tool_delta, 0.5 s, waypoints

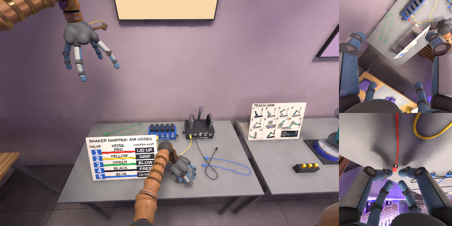R 127 916 356, 52 81 -26, 83 -42 37, 29, tips 0 -25 179, 25 0 179, 0 24 178, -24 0 179. L -358 305 633, 0 100 0, 100 0 4, 195, tips 0 110 179, 110 0 179, 0 -110 179, -110 0 179. Base. Camera 963, 0 70 72, 100 0 0

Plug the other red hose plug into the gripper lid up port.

R506492519502496505500t500500499i500499500m500500500r500500500 L500500501500500500500 B500500500
